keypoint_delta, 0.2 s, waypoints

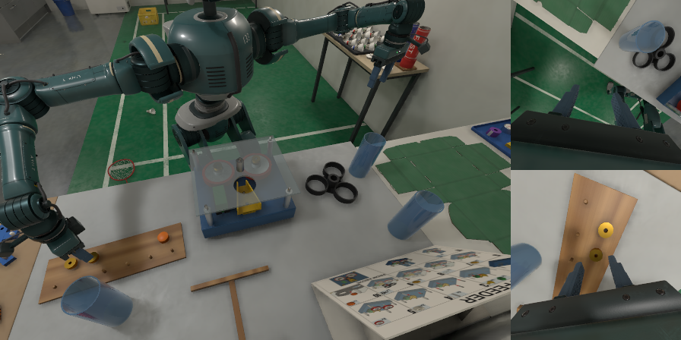R -465 622 242, 0 100 0, -77 0 64, 46. L 432 401 763, 0 100 0, -81 0 -58, 60. Base. Camera 693, 1 76 65, 100 -1 0

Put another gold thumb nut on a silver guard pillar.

R500516499500500500500500500 L500500500 B500500500
